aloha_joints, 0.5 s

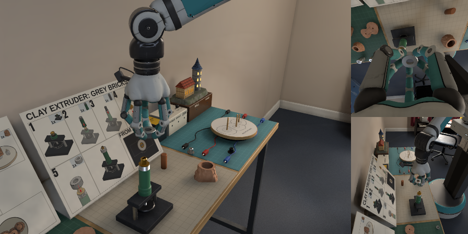R joints -33 61 55 0 64 -164, 658 382 240, 0 0 -100, -96 -28 0, 32, tips 0 -24 146, 24 -8 146, 15 20 146, -14 19 146, -22 -7 146. Torso joints 855. Camera 356 998 584, 32 -85 -41, -93 -36 2
[-0.568, 1.062, 0.968, -0.002, 1.113, -2.861, 0.20, 0.000, -0.024, 0.146, 0.024, -0.008, 0.146, 0.015, 0.020, 0.146, -0.014, 0.019, 0.146, -0.022, -0.007, 0.146, 0.855]

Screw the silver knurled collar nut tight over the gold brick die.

[-0.610, 1.128, 0.844, -0.002, 1.172, -2.839, 0.11, 0.000, -0.012, 0.140, 0.006, -0.002, 0.137, 0.004, 0.006, 0.137, -0.003, 0.004, 0.137, -0.005, 0.000, 0.137, 0.855]
